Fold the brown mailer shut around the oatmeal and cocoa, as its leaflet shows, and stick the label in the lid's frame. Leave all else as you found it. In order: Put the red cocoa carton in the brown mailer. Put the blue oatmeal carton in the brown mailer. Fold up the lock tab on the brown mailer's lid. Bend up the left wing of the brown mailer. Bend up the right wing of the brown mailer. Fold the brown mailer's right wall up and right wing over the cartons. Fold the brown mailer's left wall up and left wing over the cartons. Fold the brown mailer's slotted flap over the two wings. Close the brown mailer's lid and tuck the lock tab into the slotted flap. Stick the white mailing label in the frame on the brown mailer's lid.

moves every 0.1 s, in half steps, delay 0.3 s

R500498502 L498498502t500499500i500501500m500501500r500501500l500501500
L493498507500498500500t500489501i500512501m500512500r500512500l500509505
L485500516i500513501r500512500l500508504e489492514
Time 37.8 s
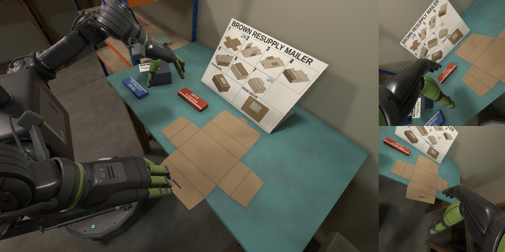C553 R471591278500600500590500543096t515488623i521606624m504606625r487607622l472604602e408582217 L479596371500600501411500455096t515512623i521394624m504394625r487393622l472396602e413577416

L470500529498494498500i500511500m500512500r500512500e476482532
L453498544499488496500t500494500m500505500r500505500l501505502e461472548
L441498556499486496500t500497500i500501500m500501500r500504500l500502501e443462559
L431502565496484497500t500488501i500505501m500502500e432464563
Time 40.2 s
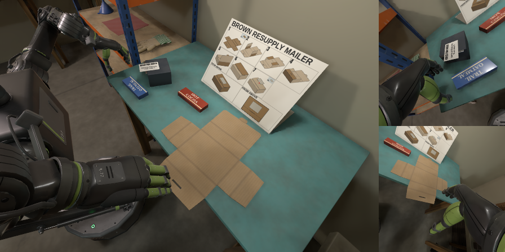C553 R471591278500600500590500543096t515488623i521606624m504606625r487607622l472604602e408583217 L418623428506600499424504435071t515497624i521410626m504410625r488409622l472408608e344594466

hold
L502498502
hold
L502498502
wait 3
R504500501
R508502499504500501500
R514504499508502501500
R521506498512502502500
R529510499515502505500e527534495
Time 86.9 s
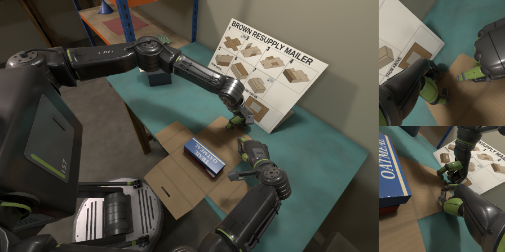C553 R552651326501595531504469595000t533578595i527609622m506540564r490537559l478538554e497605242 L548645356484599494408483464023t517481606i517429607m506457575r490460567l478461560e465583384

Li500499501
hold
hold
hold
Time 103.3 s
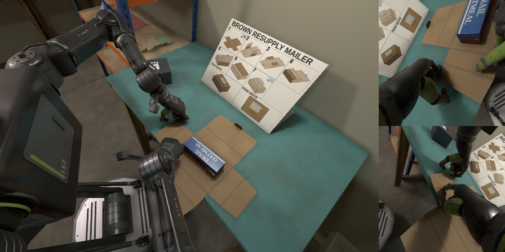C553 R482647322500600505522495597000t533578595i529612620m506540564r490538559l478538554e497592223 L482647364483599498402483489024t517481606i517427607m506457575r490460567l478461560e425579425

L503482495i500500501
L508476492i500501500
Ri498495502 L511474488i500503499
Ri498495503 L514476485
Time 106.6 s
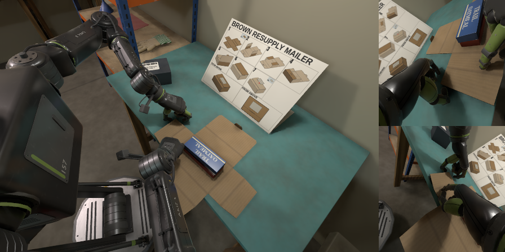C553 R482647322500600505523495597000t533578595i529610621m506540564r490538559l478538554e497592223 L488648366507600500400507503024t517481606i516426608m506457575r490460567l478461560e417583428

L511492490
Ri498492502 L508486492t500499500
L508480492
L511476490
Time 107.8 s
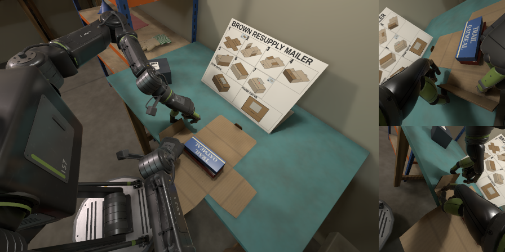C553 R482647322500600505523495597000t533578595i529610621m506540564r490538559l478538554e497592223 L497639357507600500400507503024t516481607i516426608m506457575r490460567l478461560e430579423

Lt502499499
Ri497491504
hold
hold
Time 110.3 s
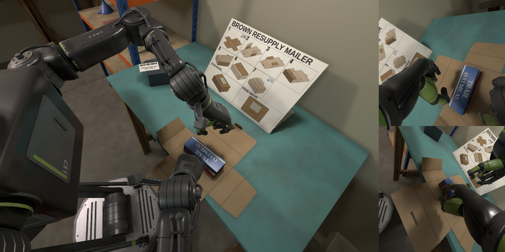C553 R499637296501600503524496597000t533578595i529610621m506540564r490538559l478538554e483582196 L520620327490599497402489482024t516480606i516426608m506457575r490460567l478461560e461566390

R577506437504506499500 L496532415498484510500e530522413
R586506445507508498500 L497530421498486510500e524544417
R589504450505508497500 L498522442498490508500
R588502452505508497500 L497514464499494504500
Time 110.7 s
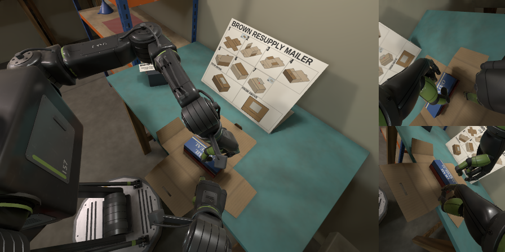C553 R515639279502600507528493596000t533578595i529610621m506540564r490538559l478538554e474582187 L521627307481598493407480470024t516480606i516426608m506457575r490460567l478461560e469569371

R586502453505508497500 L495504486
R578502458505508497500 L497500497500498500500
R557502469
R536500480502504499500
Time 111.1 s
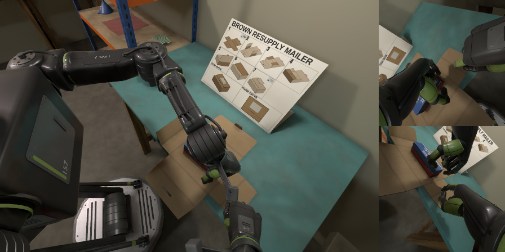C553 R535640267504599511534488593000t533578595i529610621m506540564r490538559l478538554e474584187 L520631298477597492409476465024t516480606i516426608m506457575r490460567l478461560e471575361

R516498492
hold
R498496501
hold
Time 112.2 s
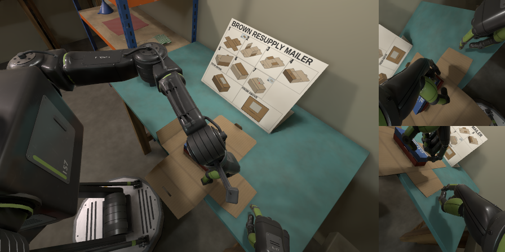C553 R544641262505599513537486592000t533578595i529610621m506540564r490538559l478538554e476586189 L520630298477597492410476465024t516480606i516426608m506457575r490460567l478461560e471574361

hold
Lt500501501i500499502
Lt501505509i499493510
Lt501515516i498481516
Lt500525515i499475513
Lt499524508i501481506
Li501490500
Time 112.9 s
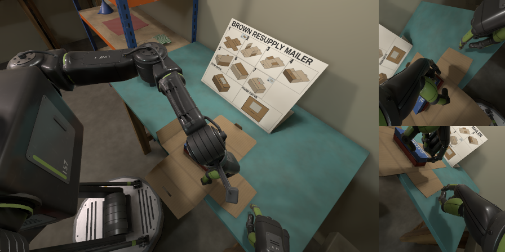C553 R544641262505599513537486592000t533578595i529610621m506540564r490538559l478538554e476586189 L520630298477597492410476465035t517486616i515416619m506457575r490460567l478461560e471574361

Lt499506500i501495499
Lt499503499i500497499
hold
R496498501
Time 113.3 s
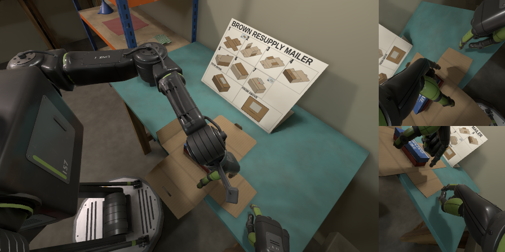C553 R544641262505599513537486592000t533578595i529610621m506540564r490538559l478538554e476586189 L520630298477597492410476465069t516510624i515396624m506457575r490460567l478461560e471574361

R496504499 L502500500
R499510498 L504504499
R499514498500498498500 L504518499
R496518499 L504530499
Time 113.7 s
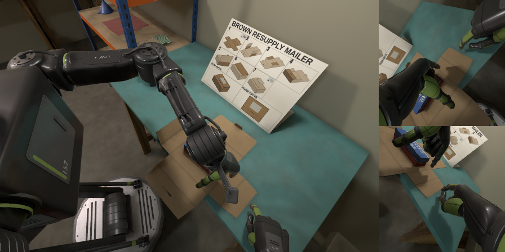C553 R544641262505599513537486592000t533578595i529610621m506540564r490538559l478538554e476586189 L521630298477597492410476465071t515512623i515394624m506457575r490460567l478461560e471575361

R496520501 L500534500e503532497
R497520503e501504502 L498532501e500540498
R497520503 L498528501
R498516501 L498520501
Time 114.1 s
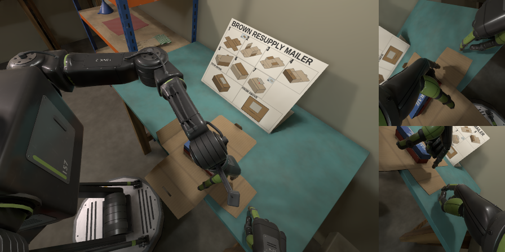C553 R544646261505599513536485592000t533578595i529610621m506540564r490538559l478538554e476587189 L522637297477597492410476465071t515512623i515394624m506457575r490460567l478461560e471579359

R498512501 L498514501
R498510501 L497514503
hold
Ri500498501 L499512504499498504500
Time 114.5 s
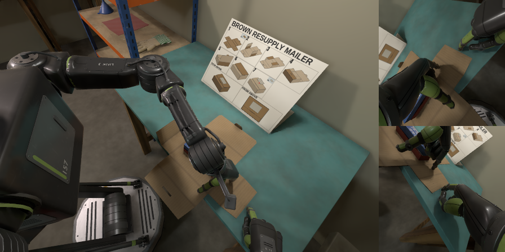C553 R544649261506599514536485592000t533578595i529611621m506540564r490538559l478538554e476588189 L522641297479597492409477465071t515512623i515394623m506457575r490460567l478461560e471583359

Li501501500
Ri501497501 L497512503499500506500
R498506501
R495502505i500497501 L497514503
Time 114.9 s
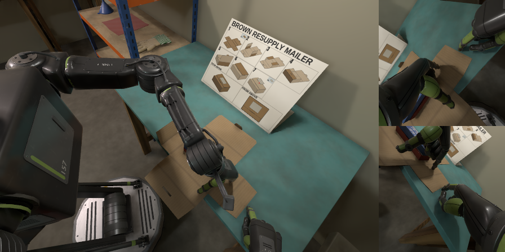C553 R544649261506599515536484592000t533578595i529611621m506540564r490538559l478538554e476589190 L522641297480598492409479464071t515512623i515394624m506457575r490460567l478461560e471583359

R489500510i500497501 Li502501501
R486498513
R484496515 L497516503
R484496515501498504500
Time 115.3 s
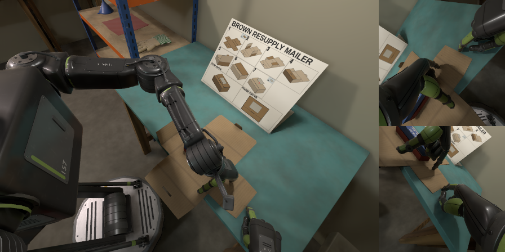C553 R543649262506599515537484592000t533578595i527610621m506540564r490538559l478538554e476589189 L522641297481598492409479464071t515512623i514395623m506457575r490460567l478461560e471583359

R486496513506496510500i504500500
R489494512514496518500i506501500
R489490510521496524500i507503499 Li504498499
R486486513524496527500i508504499
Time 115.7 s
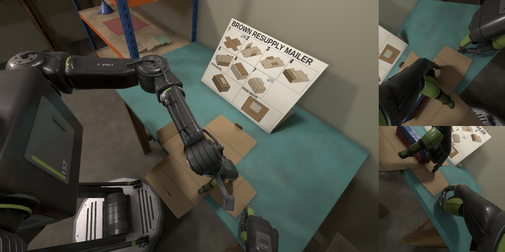C553 R541648264503599516538484591000t533578595i523605623m506540564r490538559l478538554e476588189 L522641297481598492409479464070t515512623i514396624m506457575r490460567l478461560e471583359

R483482518525494525500 Li505497499
R477482525520494519500i509505498
R470486532515494514500i510506498 Li506498500
R464498537i511507498 Li506500501
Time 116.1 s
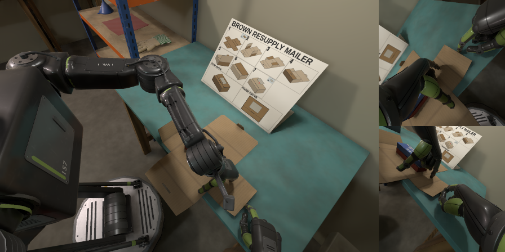C553 R540645265487593534542475587000t533578595i523604623m506540564r490538559l478538554e476592190 L523641297481598492409480463070t515512623i513396623m506457575r490460567l478461560e471583359

R461514540499492504500i511506497 Li506502501
R469524536i508502499e507498506 Li506505502
R482524522491496502500i504497501 Li506507503
R494518509492498500500i499494503 Li504508503
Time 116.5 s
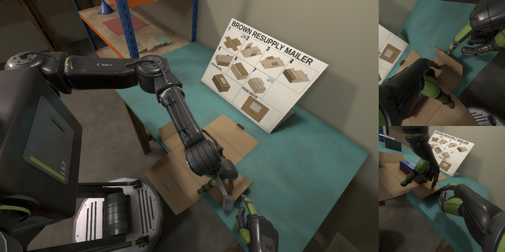C553 R534642271482589542543468584000t533578595i536618618m506540564r490538559l478538554e475593190 L522641297481598493409480463071t515512623i514395623m506457575r490460567l478461560e471583360

Ri496492504 Li504509503
Ri493489506 Li503509502
Ri492487507 L493516496i503510502
Ri491486508
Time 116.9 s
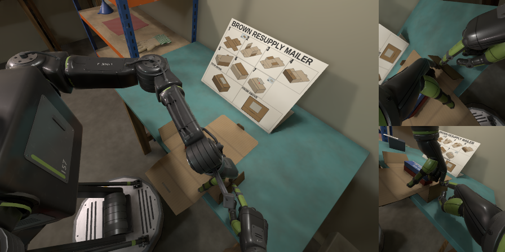C553 R532644274482589541542469585000t533578595i542622614m506540564r490538559l478538554e476592190 L523641298481598492409480463069t515512623i516398625m506457575r490460567l478461560e471583360

Ri490485508 Li503511503
Ri489484509
Ri491485506
R497498503i494491503 Li503510502
Ri495493502 Li503509502
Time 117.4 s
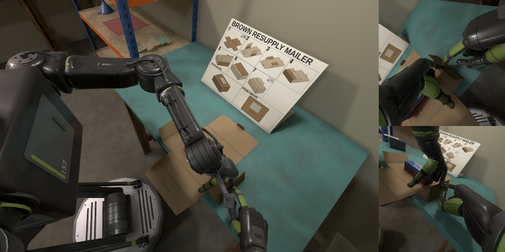C553 R532645273481590540542471586000t533578595i532608622m506540564r490538559l478538554e476593190 L523641298482598492409480463069t515512623i516399625m506457575r490460567l478461560e471583359

hold
hold
hold
Ri501502499
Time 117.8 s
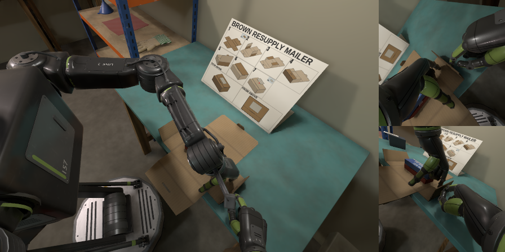C553 R532645274481590539542472586000t533578595i524599625m506540564r490538559l478538554e476592190 L523641298481598492409480463069t515512623i515400625m506457575r490460567l478461560e471583359

Ri501504499
Ri502505499
Ri502506499
Ri503507498
Ri504508497
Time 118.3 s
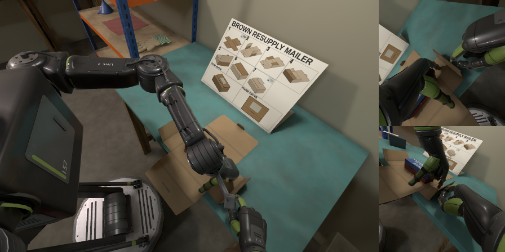C553 R532645273481590539542472586000t533578595i524599625m506540564r490538559l478538554e476592190 L523641298481598492409480463069t515512623i515399625m506457575r490460567l478461560e471583359

Ri504509497
Ri505508497 Lt501501500
Ri506510496 Lt500501500
Ri506509496
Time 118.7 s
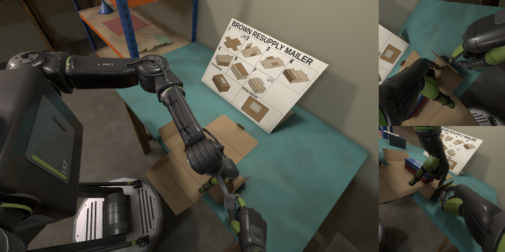C553 R532645273481590538542472586000t533578595i526604623m506540564r490538559l478538554e476592190 L523641298481598492409480463068t516511623i515399625m506457575r490460567l478461560e471583359

Ri505508497 Lt499500500
hold
hold
Ri501502499
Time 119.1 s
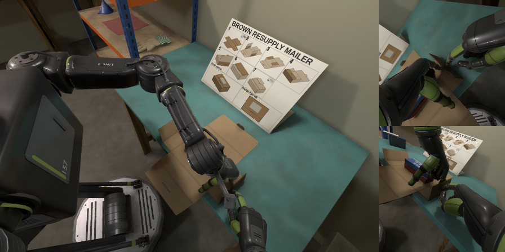C553 R532645273481590539542472586000t533578595i530612620m506540564r490538559l478538554e476592190 L523641298481598492409480463069t515512623i515399625m506457575r490460567l478461560e471583359

hold
Ri500501500
Ri499500500
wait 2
Ri501499500
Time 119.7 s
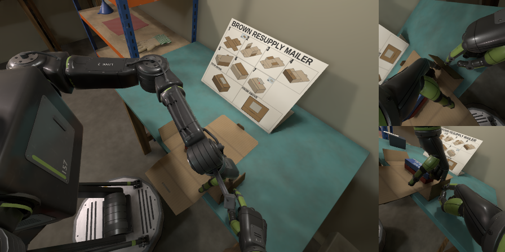C553 R532645274481590539542472586000t533578595i530614620m506540564r490538559l478538554e476592190 L523641298481598492409480463069t515512623i515399625m506457575r490460567l478461560e471583359

Ri501497501
hold
Ri500496501
Ri500497501
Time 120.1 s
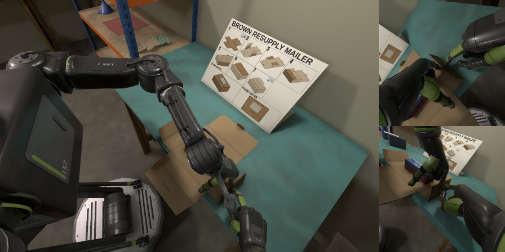C553 R532645274481590539542472586000t533578595i529613620m506540564r490538559l478538554e476592190 L523641298481598492409480463069t515512623i515399625m506457575r490460567l478461560e471583359

Ri500497501
Ri501497501
Ri501498501
hold
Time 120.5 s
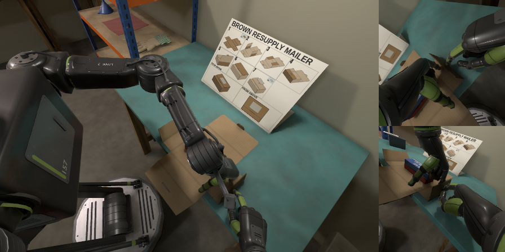C553 R532645274481590539542472586000t533578595i528610621m506540564r490538559l478538554e476592190 L523641298481598492409480463069t515512623i515399625m506457575r490460567l478461560e471583359

hold
hold
Ri502500500
Li504509502
hold
Ri502501500
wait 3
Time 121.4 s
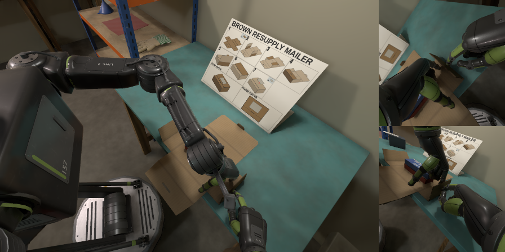C553 R532645273481590539542472586000t533578595i529609622m506540564r490538559l478538554e476592190 L523641298481598492409480463069t515512623i515399625m506457575r490460567l478461560e471583359

Ri502501499
Ri502502499
R499500496500502500500 L488510497496506509500
R499504489498508501500 L486500499496508509500
R499506485495512505500 L485482502498510508500
R502504484494512509500 L484460508499510506500
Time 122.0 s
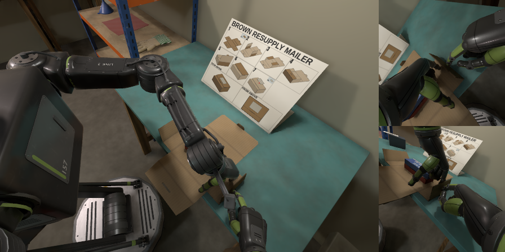C553 R532646273481590539543472586000t533578595i529610621m506540564r490538559l478538554e476592190 L523641298481598492409480464069t515512623i516399625m506457575r490460567l478461560e471583360

R501502488494510509500 L484434517i498494499
R502500492494506507500i499500500 L475426527500504500500i497488498
Ri499499500 L456448547500508498500i497488497
L437474563501512496500e480484582
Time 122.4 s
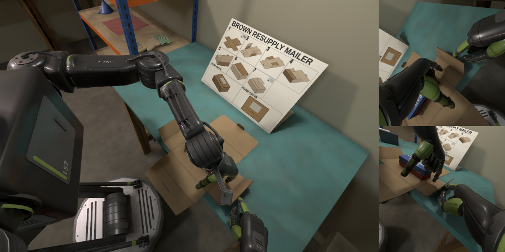C553 R533647269479590537552478583000t533578595i530611621m506540564r490538559l478538554e474591188 L520633299478597493408477469065t515512623i519406627m506457575r490460567l478461560e471579364

R498498501498500500500i499499500 L426490574501512496500e471490592
L424498574501512494500i499499500e462492594
L433508564501512496500e465504574
L447512549500510498500e469510558
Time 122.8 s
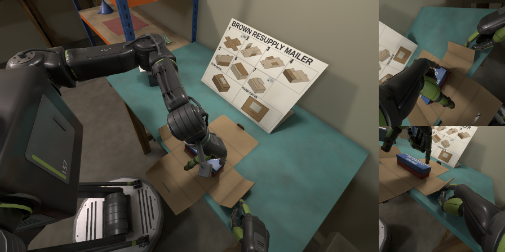C553 R533647269478591536553480583000t533578595i529609621m506540564r490538559l478538554e475590189 L508625312481598495405480476071t515512623i516395624m506457575r490460567l478461560e466575381

L473520526
L489528510
L498520501
L498514501
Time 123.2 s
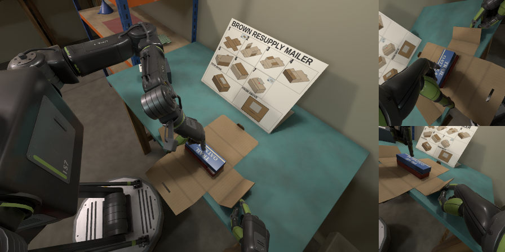C553 R533647269478591536553480583000t533578595i529609621m506540564r490538559l478538554e474591188 L497628322483599496403483482071t515512623i515396624m506457575r490460567l478461560e460577394

hold
hold
Li501498499
hold
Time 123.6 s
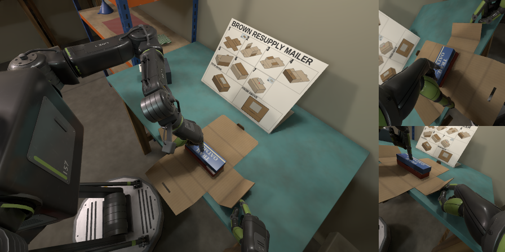C553 R533647269478591536553480583000t533578595i529609621m506540564r490538559l478538554e475591188 L497631322484599497403484482071t515512623i515396624m506457575r490460567l478461560e460578394

Li501497499
R498498501 Li501496499
hold
Li501496499
hold
R494502507497502503500 L500510502
